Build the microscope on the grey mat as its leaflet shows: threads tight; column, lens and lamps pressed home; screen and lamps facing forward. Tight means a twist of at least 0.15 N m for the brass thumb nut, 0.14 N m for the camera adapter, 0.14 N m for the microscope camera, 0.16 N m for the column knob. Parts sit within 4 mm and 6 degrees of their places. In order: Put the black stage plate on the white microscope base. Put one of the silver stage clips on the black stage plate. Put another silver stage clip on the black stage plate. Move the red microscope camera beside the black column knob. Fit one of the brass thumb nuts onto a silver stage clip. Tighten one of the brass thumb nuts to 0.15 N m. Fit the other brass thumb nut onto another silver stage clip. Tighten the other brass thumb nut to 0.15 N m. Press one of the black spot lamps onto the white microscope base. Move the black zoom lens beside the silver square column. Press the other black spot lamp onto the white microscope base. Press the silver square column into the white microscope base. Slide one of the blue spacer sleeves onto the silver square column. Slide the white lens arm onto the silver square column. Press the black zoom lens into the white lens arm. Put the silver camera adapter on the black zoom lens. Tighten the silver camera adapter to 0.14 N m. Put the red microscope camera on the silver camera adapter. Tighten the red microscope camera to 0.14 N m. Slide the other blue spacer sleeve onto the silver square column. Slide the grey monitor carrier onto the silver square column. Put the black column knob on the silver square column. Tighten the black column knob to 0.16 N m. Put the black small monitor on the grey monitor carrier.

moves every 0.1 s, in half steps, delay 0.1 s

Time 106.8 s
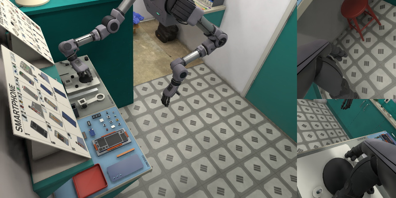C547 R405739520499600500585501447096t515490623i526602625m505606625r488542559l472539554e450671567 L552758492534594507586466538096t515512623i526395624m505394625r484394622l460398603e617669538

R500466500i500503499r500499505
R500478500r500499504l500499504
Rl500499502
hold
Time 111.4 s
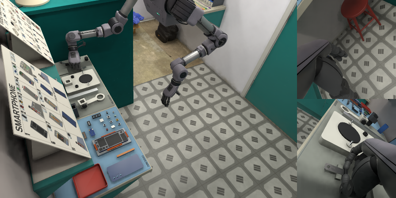C547 R388750549501600495525495403003t515532609i522556611m505544574r489540566l473538559e453688598 L552758492534594507586466538096t515512623i526395624m505394625r484394622l460398603e617669538

Rt501507496i499493495m500500497r500500497
Rm500500497l500500497
R499496498t501508498i499493497m500500497r500500497
R500478500t502508498m500500497r500500497l500500498
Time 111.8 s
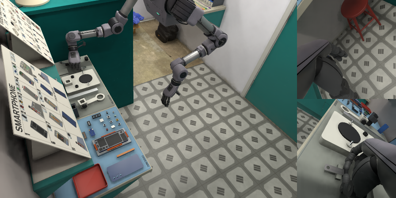C547 R388750549501600495525495403002t515533607i522556609m505544571r489540563l473538557e453688598 L552758492534594507586466538096t515512623i526395624m505394625r484394622l460398603e617669538

R504460502i500492496m500500497l500500498
R528454516m500500497r500500497l500500498
R554456529
R573464539502500499500m500500497r500501497l500501498
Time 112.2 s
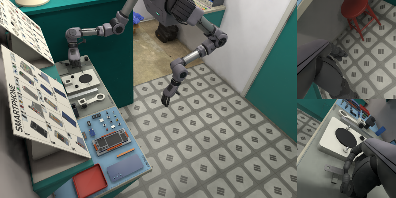C547 R392741551501600495525495403001t515534608i522556610m505544567r489540559l473538554e460693603 L552758492534594507586466538096t515512623i526395624m505394625r484394622l460398603e617669538

R576468540
R576464540
R571460540499500498500m500501498r500501499l500501498
R572460542
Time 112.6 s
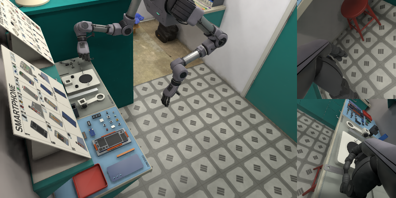C547 R408733560500600496525496403001t515534608i522556610m505544565r488541557l473539553e474699615 L552758492534594507586466538096t515512623i526395624m505394625r484394622l460398603e617669537

R571464540
R556474530
R540482518
R520490507
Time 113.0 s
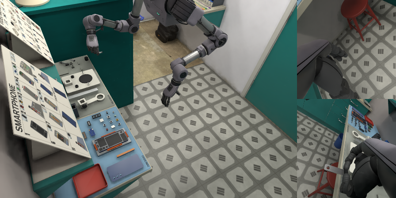C547 R422726567500600496525496403002t515534608i522556610m505545563r488542557l472539551e483700626 L552758492534594507586466538096t515512623i526395624m505394625r484394622l460398603e617669538

hold
R500500500
hold
B500500501
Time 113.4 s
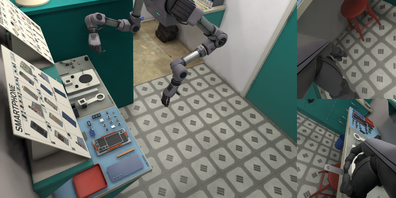C547 R423726568501600496525496403002t515534608i522556610m505545563r488542557l472539551e483700626 L552758492534594507586466538096t515512623i526395624m505394625r484394622l460398603e617669538

B503502507
B509505518
B515508532
B521511545
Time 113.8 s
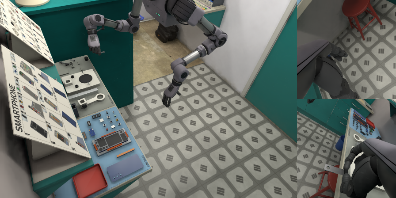C547 R421726559501600496530496405002t515534608i522556610m505545563r488542557l472539551e478700621 L554758490534594508584466542096t515512623i526395624m505394625r484394622l460398603e616669539

B526515556
B529517564
B532519570
B533520573
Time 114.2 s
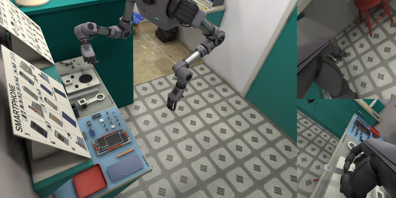C547 R418726525502600496547496412002t515534608i522556610m505545563r488542557l472539551e462700596 L561758482531594515575466557096t515512623i526395624m505394625r484394622l460398603e613669542

B533520574
B532519573
B531518568
B528517562
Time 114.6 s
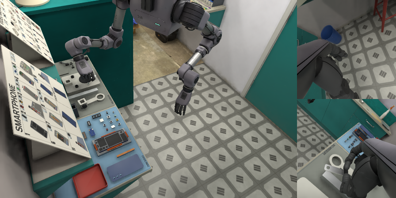C547 R422726486503600497565496424002t515534608i522556610m505545563r488542557l472539551e450700565 L572758476527594521560466572096t515512623i526395624m505394625r484394622l460398603e609669545

B525515554
R501500502 B519511543
B514507531
B508504518
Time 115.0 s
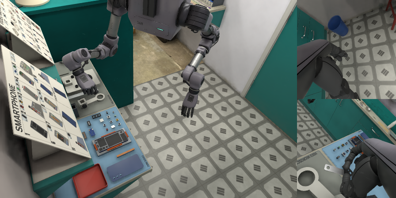C547 R430726463503600497575496434002t515534608i522556610m505545563r488542557l472539551e446700545 L579758472524594525550466580096t515512623i526395624m505394625r484394622l460398603e606669547

hold
hold
hold
hold
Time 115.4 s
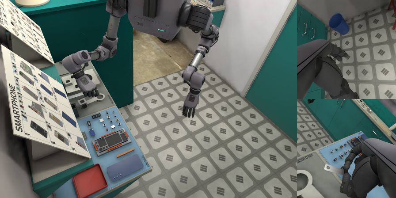C547 R430726462503600497576496435002t515534608i522556610m505545563r488542557l472539551e445700544 L579758473524594525549466580096t515512623i526395624m505394625r484394622l460398603e606669547

hold
hold
hold
R494496517501492502500
R487496537501484502500
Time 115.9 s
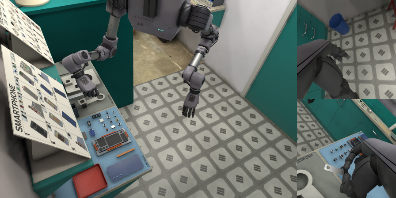C547 R430725462503600497576496435002t515534608i522556610m505545563r488542557l472539551e444700545 L580758473524594525549466580096t515512623i526395624m505394625r484394622l460398603e606669547

R477510564502474503500
R473528582502466503500
R477538589502464503500
R481540596500464504500
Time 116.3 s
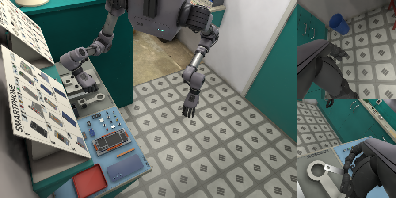C547 R425729476501600499588499453002t515534608i522556610m505545563r488542557l472539551e433694560 L579758473524594525549466580096t515512623i526395624m505394625r484394622l460398603e606669547

R488540599500464504500
R491538597500464504500
R483528595499462503500
R468516590500464500500
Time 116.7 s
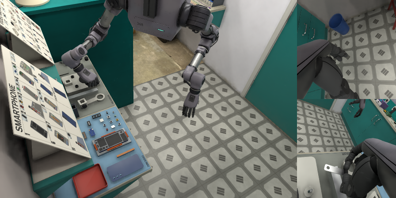C547 R422738498497600498598502479002t515534608i522556610m505545563r488542557l472539551e425683577 L580758473524594525549466580096t515512623i526395624m505394625r484394622l460398603e606669547

R452504585503464498500
R442494579506464494500
R430486575505464493500
R426486568504468491500
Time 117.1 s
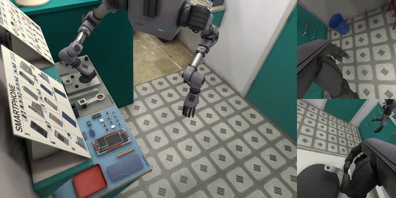C547 R412738516500600500600500507002t515534608i522556610m505545563r488542557l472539551e410665584 L580758473524594525549466580096t515512623i526395624m505394625r484394622l460398603e606669547

R450506545503480494500i499491494m500500499r500501499l500501500
R478526522502490496500
R499524505
hold
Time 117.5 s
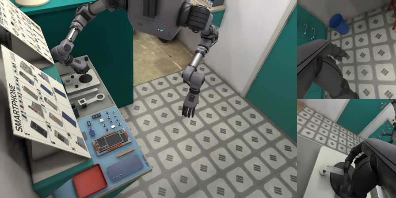C547 R403740525505600501598495520002t515534608i522556609m505545563r488543556l472540551e409665583 L580758473524594525549466580096t515512623i526395624m505394625r484394622l460398603e606669547

R497500499
hold
R502502499503498501500
R504504500510490506500
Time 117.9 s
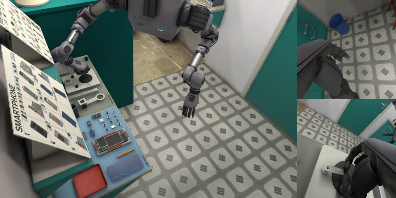C547 R402740525504600502598496520002t515534608i522556609m505545562r488543556l472540551e409667583 L579758473524594525549466580096t515512623i526395624m505394625r484394622l460398603e606669547

R506506499518484511500
R505504497514488508500
R503502498
hold
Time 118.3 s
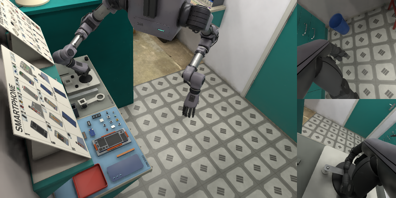C547 R403741525499599511596498528002t515534608i522556609m505545562r488543556l472540551e415676579 L580758472524594525549466580096t515512623i526395624m505394625r484394622l460398603e606669547

hold
R502502499
R503506501
R504508502
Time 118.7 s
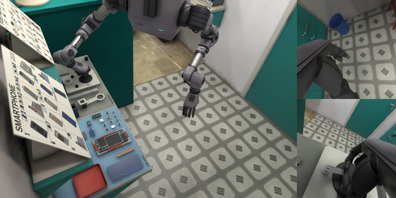C547 R403742525499599511596498528002t515534608i522556609m505545562r488543556l472540551e416676578 L580758473524594525549466580096t515512623i526395624m505394625r484394622l460398603e606669547

R505508501
hold
R502502499
R500502500
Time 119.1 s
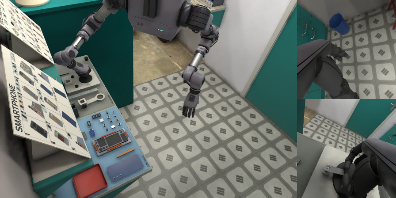C547 R404743525499599511596498528002t515534608i522556609m505545562r488543556l472540551e417677578 L580758473524594525549466580096t515512623i526395624m505394625r484394622l460398603e606669547

hold
R498502501
R497502499
R499502498
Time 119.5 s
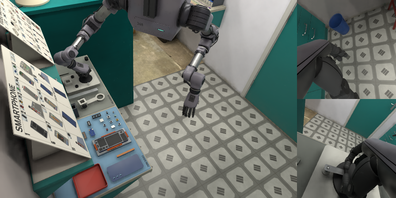C547 R404743525499599511596498528002t515534608i522556609m505545562r488543556l472540551e417678578 L579758473524594525549466580096t515512623i526395624m505394625r484394622l460398603e606669547

R501502497
R502504499
R501508502
R499508503
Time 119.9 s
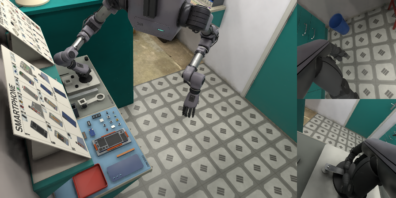C547 R404744525499599511596498528002t515534608i522556609m505545562r488543556l472540551e418679578 L579758473524594525549466580096t515512623i526395624m505394625r484394622l460398603e606669547

R500508500
hold
R500502500
hold
